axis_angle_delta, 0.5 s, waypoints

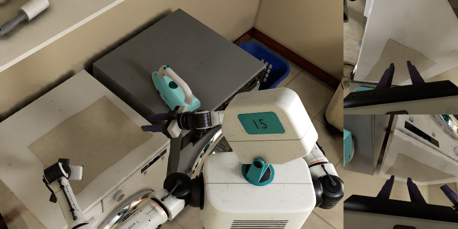R 450 329 99, 35 75 -56, -90 43 1, 46. L 253 615 71, 57 -4 -82, 6 100 0, 46. Camera -664 366 1567, 62 -7 -78, -3 -100 7

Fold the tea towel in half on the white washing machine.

right position: -0.8 0.5 -2.8; rotation: -0.10 -0.31 0.95 1.6
left position: 0.0 0.0 0.0
